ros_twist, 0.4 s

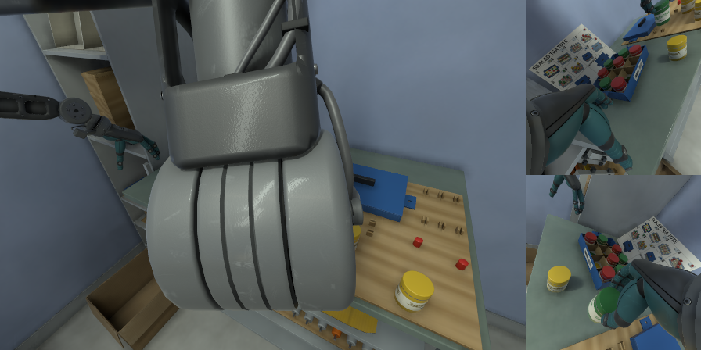R 271 -197 157, 0 0 -100, 79 61 0, 47, tips 14 13 124, 24 75 126, 6 75 125, -10 43 56. L 303 246 114, 0 0 -100, -71 71 0, 96, tips 15 12 123, 21 -106 124, 4 -106 125, -13 -107 122. Base. Camera -242 -350 532, 77 23 -59, 26 -97 -5

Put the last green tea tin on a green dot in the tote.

right_twist: {linear: {x: 0.090, y: 0.177, z: 0.002}, angular: {x: 0.01, y: -0.01, z: 0.04}}
right_gripper: {position: 0.033}
right_thumb: {thumb_x: 0.004, thumb_y: 0.002, thumb_z: 0.000}
right_index: {index_x: 0.000, index_y: 0.000, index_z: 0.000}
right_middle: {middle_x: 0.000, middle_y: 0.000, middle_z: 0.000}
right_ring: {ring_x: 0.000, ring_y: 0.000, ring_z: 0.000}
left_twist: {linear: {x: 0.000, y: 0.000, z: 0.000}, angular: {x: 0.00, y: 0.00, z: 0.00}}
left_gripper: {position: 0.096}
left_thumb: {thumb_x: 0.000, thumb_y: 0.000, thumb_z: 0.000}
left_index: {index_x: 0.000, index_y: 0.000, index_z: 0.000}
left_middle: {middle_x: 0.000, middle_y: 0.000, middle_z: 0.000}
left_ring: {ring_x: 0.000, ring_y: 0.000, ring_z: 0.000}
cmd_vel: {linear: {x: 0.000, y: 0.000}, angular: {z: 0.000}}
